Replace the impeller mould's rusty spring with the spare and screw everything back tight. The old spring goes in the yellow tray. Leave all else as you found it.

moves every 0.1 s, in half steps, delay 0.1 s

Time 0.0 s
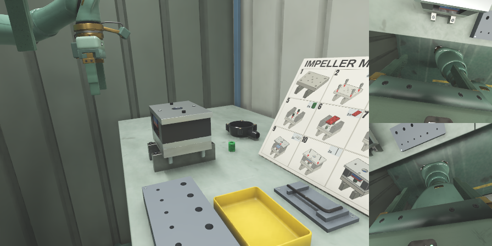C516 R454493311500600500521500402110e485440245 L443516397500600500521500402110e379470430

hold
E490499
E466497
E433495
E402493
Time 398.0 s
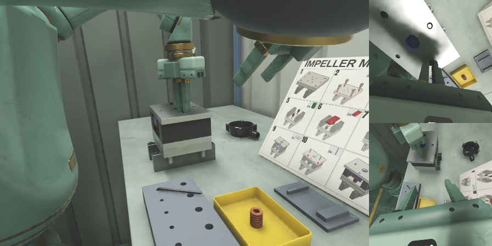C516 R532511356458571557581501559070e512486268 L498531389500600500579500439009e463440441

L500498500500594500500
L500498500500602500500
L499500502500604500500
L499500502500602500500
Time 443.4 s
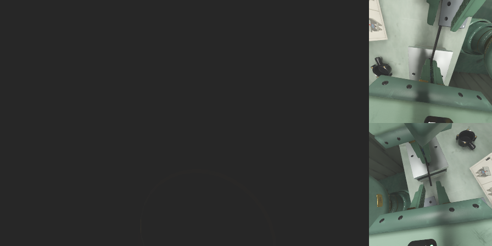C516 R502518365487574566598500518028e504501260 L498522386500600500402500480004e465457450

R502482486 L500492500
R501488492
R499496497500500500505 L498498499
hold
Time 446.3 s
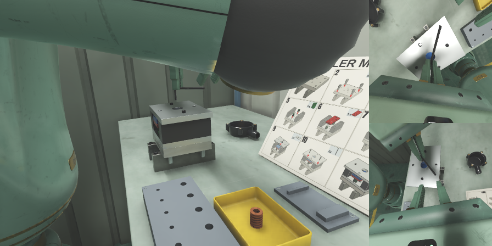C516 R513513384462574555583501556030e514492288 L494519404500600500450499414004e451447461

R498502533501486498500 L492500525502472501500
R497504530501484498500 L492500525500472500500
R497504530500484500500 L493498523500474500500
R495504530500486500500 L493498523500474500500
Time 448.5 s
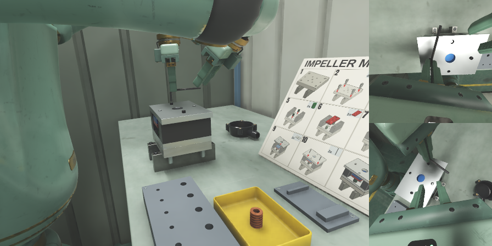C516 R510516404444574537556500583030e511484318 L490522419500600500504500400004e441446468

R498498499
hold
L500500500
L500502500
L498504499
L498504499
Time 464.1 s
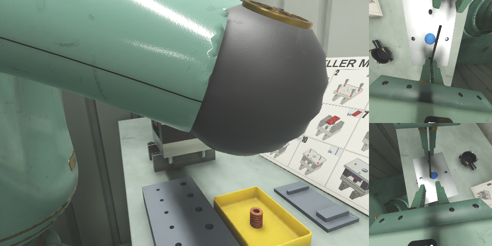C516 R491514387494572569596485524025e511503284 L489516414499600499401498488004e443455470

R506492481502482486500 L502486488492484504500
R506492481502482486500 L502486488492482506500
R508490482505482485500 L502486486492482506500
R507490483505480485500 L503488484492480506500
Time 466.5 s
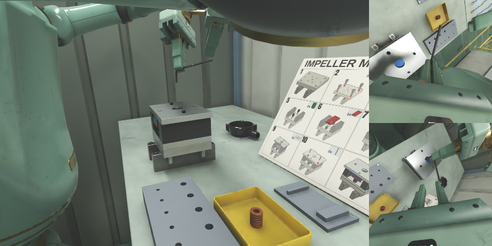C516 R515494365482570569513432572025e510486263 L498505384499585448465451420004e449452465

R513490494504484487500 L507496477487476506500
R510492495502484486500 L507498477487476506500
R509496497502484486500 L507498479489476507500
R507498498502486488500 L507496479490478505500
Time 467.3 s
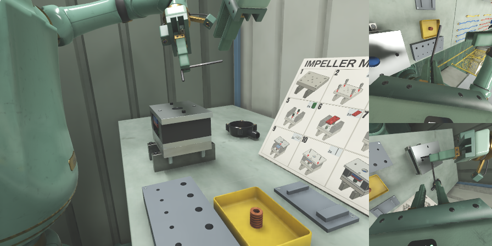C516 R519493364478570568484429569025e511484264 L501504376510577437497437422004e449452465

R498510512501496496500 L505496483490480505500
R496512513501498498500 L505496485492482506500
R496512513 L504498487492482504500
R496512511 L504500489492484504500
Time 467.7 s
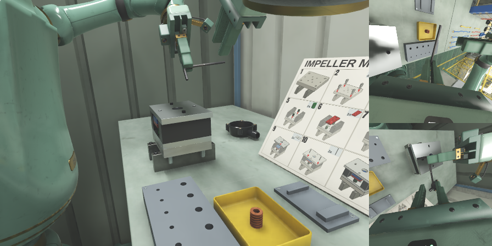C516 R518495367478570567479429567025e511485266 L503504372516573434511432427004e449451464

R496510511 L502498492492486504500e497486495
R497510510 L502498492495490503500
R498508508 L502498494497494501500
L499500496
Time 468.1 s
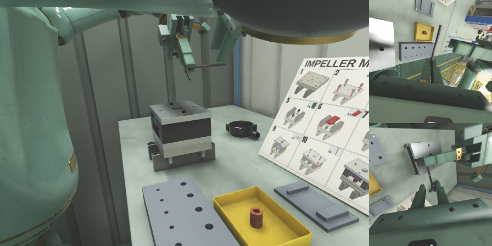C516 R518498370478570567479429567025e512487268 L504504370521570432521429433004e449448463

hold
L498498499
hold
hold
hold
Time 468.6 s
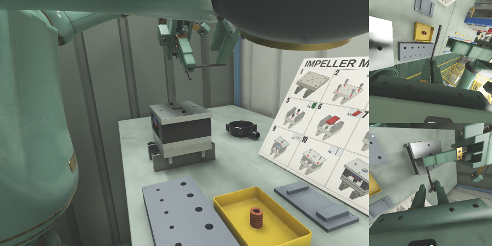C516 R518498370478570567479429567025e512487268 L504504369522570432522429433004e449448463

R497502503500500500503
R495508509500500500495
R494514513
R495516515500500500497
R496514513
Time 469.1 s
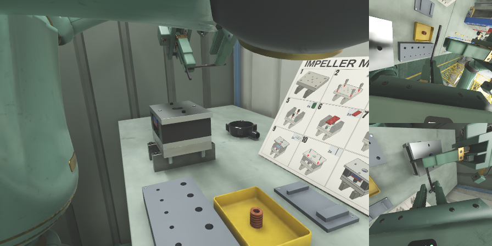C516 R517500372478570567479429567020e512488269 L504504369522570432522429433004e449448463

R494514513500500500497
R494512513
R496510511
R498506506
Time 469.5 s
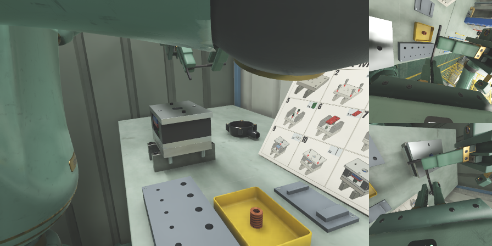C516 R516503375478570567479429567014e512489272 L504504369522570432522429433004e449448463

hold
hold
R498498499500500500497
hold
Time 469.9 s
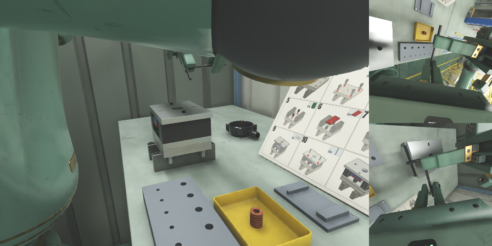C516 R516504375478570567479429567014e512490272 L504504369522570432522429433004e449448463

R498500499500500500488
hold
R500500500
hold
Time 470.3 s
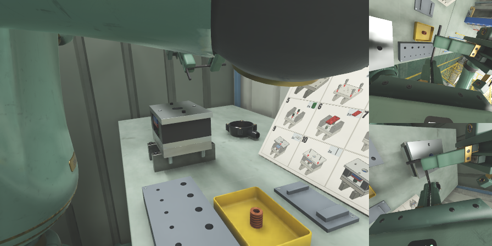C516 R516504375478570567479429567004e512490272 L504504369521570432522429433004e449448463

hold
hold
L498498499500500500514
L498498499500500500512
L500500500
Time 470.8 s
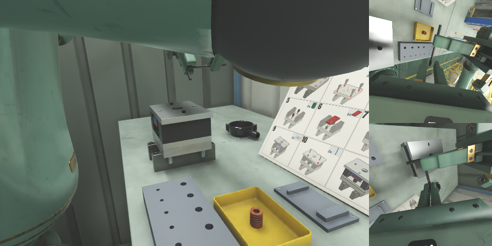C516 R516504375478570567479429567004e512490272 L504504369521570432522429433018e449448463

hold
L497498501500500500504
L497494503
R498498499 L498490508501500498510
L496486511
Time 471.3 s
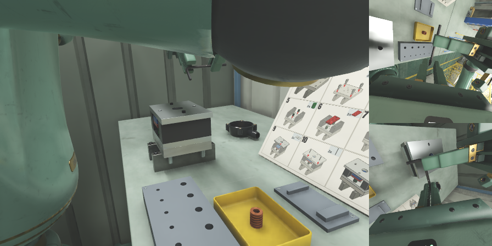C516 R516504375478570567479429567004e512490272 L503503370522570432522429433016e449448463

L495482515500500500516
L492478518
L493482517
hold
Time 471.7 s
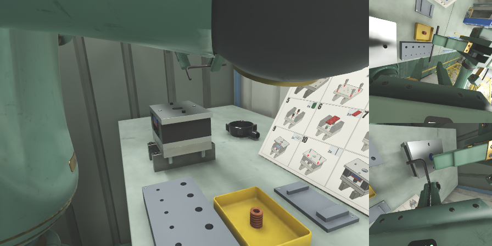C516 R516504375478570567479429567004e512490272 L502499374522570432522429433032e445447466

hold
hold
hold
R501500496 L498494506500500500506
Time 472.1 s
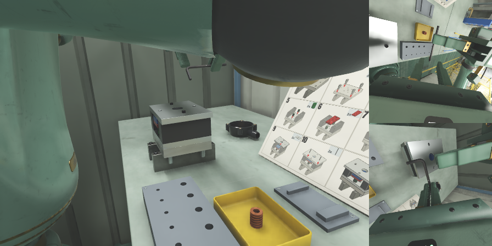C516 R516504375478570567479429567004e512490272 L502499374522570432521429433032e445447466

R505500491 L497490510502500501512
R508500488 L494488513
R509502486 L493486517502500501506
R509502484499494496500 L491484520506500502500
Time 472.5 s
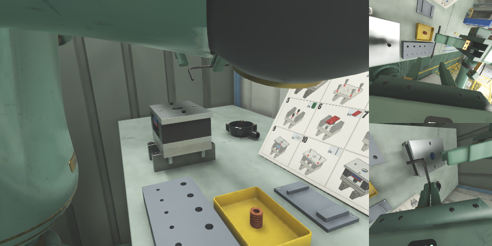C516 R518505373478570567479429567004e512490271 L502497376522571433522430432051e443447467

R511504480498490493500 L491482522508502502506
R513506479496486492500 L490482526510502503500
R513506479494482492500 L488484530511502504506
R515508480493480489500 L488490532511502504500
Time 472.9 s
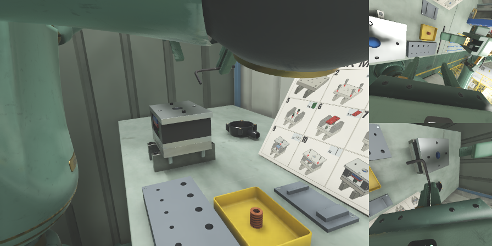C516 R520506369475573564470432566004e512489269 L500493382520575437522434428063e439445469

R516510478493480489500 L485494533514502502506
R516512478493480489500 L481498534514500502500
R518514476494478487500 L478502535513500504505
R519518479494476487500 L478502537513502504500e480486504
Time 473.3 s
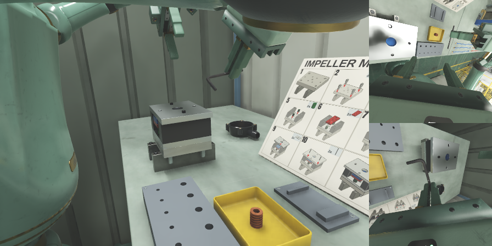C516 R524509364472578556454438563004e512485269 L496492389518582445523442422074e435443470

R523520480494476487500 L478500537515504505507
R524526478494474486500 L473500538515502505500
R522530476492474485500 L471502537515502505505
R524530478492474485500 L471502539515502505500
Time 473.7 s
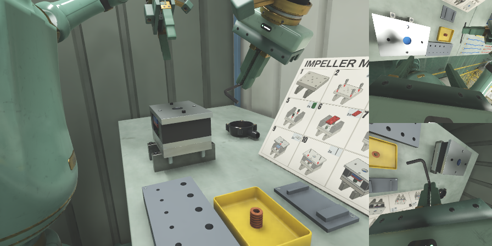C516 R529514360470583547436446555004e513482270 L491493398514588454524452416085e430440471

R526532479492474485500 L469502538515502505506
R525532481492474487500 L467502538517502505500
R527534481492472485500 L464500539518502504506
R527538481492472485500 L464500539516502503500
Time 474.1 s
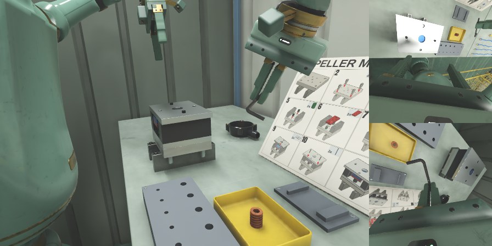C516 R535521355471589536421457543004e514480273 L484493407510593464524463410097e424439473

R524536483492472485500 L463502536515502505506
R524536485492472485500 L464504535517502505500
R524536485492474485500 L464504535517502505506e478508510
R521536486492474485500 L462502532515502505500
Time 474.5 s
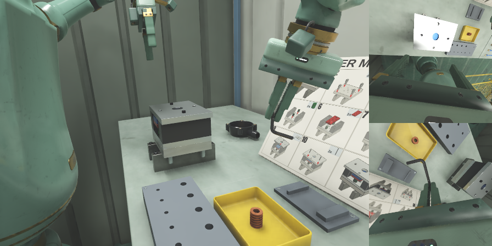C516 R541530352474593525409468527004e515479277 L476494415508597476523474406109e417439475

R520534490492474485500 L463502530513502504500
R520534490492474485500 L466502529513502504500e481508507
R520534490492474485500 L466504527515502505500e487512508
R518536491494474486500 L469504524513502504500
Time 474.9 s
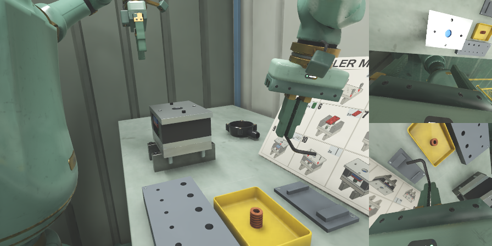C516 R545538349481597514403480509004e515479281 L469495422504599486523485404109e412441477

R515536492494476486500 L471502520513502504500
R515534492494476487500 L474500517511500504500
R515534492494478487500 L478500516511500504500e493506502
R512536495494478487500 L481500515511502504500
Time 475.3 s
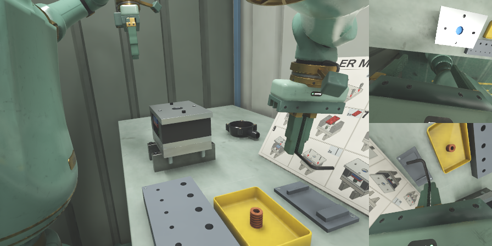C516 R549546347489599507401489491004e515480283 L463495426502600495522494403109e409442478

R509534497495480488500 L486500510510502503500
R508530496495482490500 L492500504e501504503
R506528496495482490500 L496500501
R505526497496486492500
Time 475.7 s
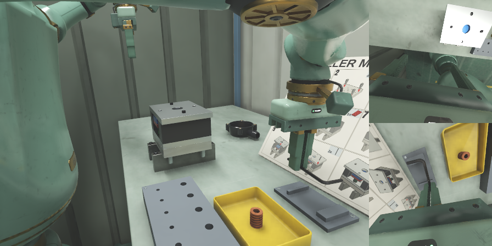C516 R551553346496600502403497477004e516483285 L460496428500600500521500402109e408443478

R503526497497490495500
R501524498499494496500
R500520500
R500518500
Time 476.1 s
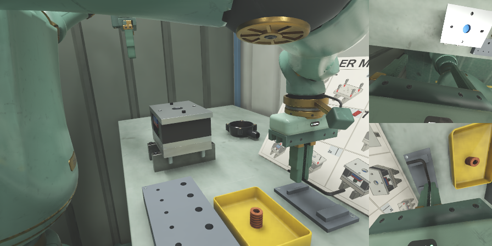C516 R552559346500600500405500470004e515486286 L460496428500600500521500402109e408444479

R500518500
R500514500
R500510500
hold
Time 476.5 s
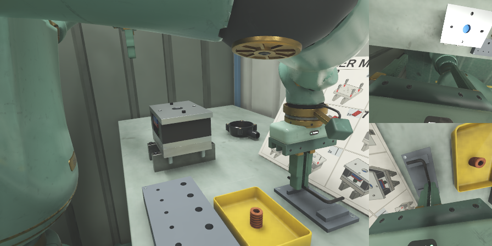C516 R552563346500600500405500470004e515488287 L460496428500600500521500402109e408444479

R501500498
hold
hold
hold
R498502499
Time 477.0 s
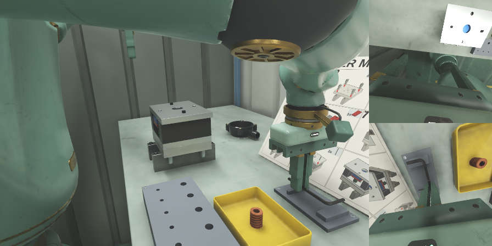C516 R552563346500600500405500470004e515488287 L460496428500600500521500402109e408444479

R498506499
R498510499
R497510501
R497510501
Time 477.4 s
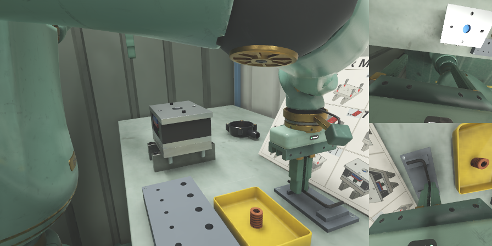C516 R552565346500600500405500470004e515489287 L460496428500600500521500402109e408444479

R498508499
R500506500
R500504500
R500504500
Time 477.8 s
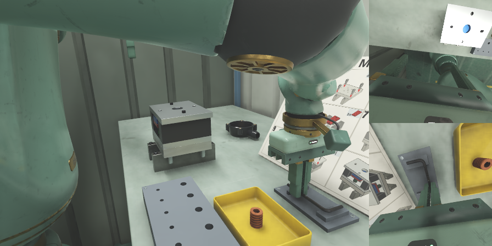C516 R552567346500600500405500470004e515490288 L460496428500600500521500402109e408444479

hold
hold
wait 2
R498500499500500500515
hold
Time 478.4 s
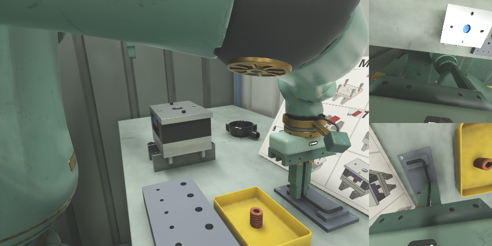C516 R552567346500600500405500470012e515491288 L460496428500600500521500402109e408444479

hold
R500498500
R500492500
R498482499
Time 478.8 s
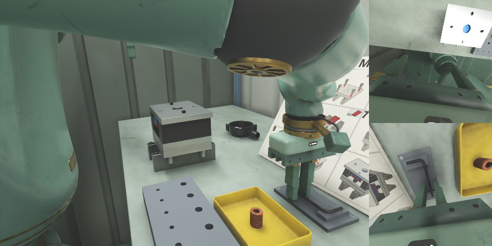C516 R552567346500600500405500470019e515491288 L460496428500600500521500402109e408444479

R498470499
R500460500
R498452499
R494442498
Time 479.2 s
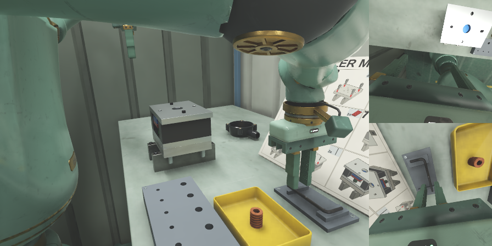C516 R552560346500600500405500470019e515487287 L460496428500600500521500402109e408444479

R488436492499500502512
R480432485
R474432481500500500523
R471430478
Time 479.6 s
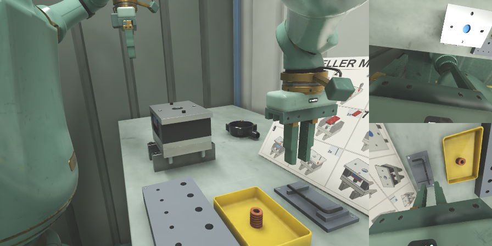C516 R549546344500600500405500470019e516479282 L460496428500600500521500402109e408444479

R467430477499500502534
R464434476
R459436472499500502512
R455438469
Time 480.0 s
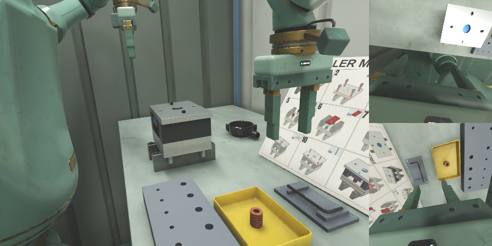C516 R542531339500600500405500470065e514471273 L460496428500600500521500402109e408444479

R452440466500500500511
R450442465
R449446463499500502511
R450452461
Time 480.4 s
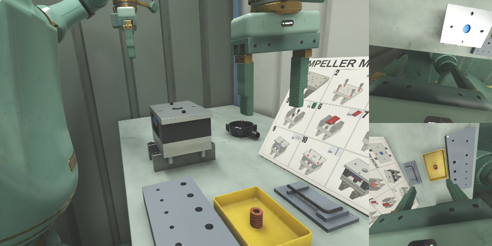C516 R531518332501600500405501470087e510464263 L460496428500600500521500402109e408444479

R450458461497500501511
R450464461
R453470462499500502512
R458474468
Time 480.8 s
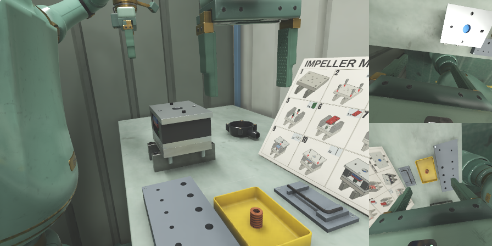C516 R521510323501600500405501470109e505459254 L460496428500600500521500402109e408444479

R465480472
R471486478
R480490485
R490496493
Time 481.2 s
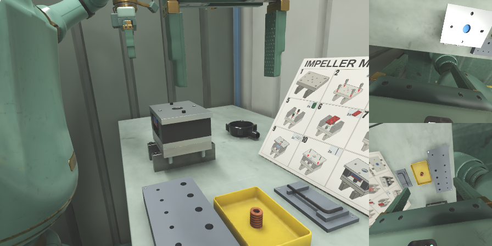C516 R514506317500600500405500470110e500458247 L460496428500600500521500402109e408444479

hold
hold
hold
hold
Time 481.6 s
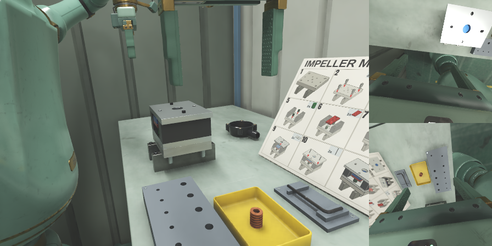C516 R513506317500600500405500470110e499458246 L460496428500600500521500402109e408444479

hold
hold
hold
hold
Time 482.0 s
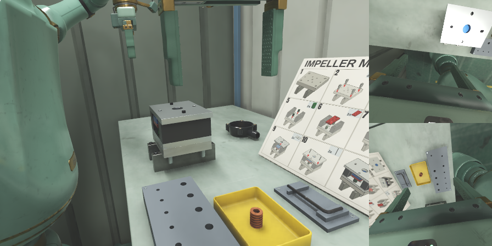C516 R513506317500600500405500470110e499458246 L460496428500600500521500402109e408444479

hold
hold
hold
hold
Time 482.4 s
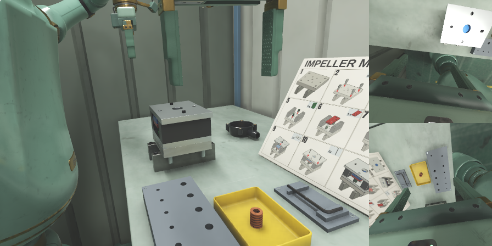C516 R513506317500600500405500470110e499458246 L460495428500600500521500402109e408444479

done
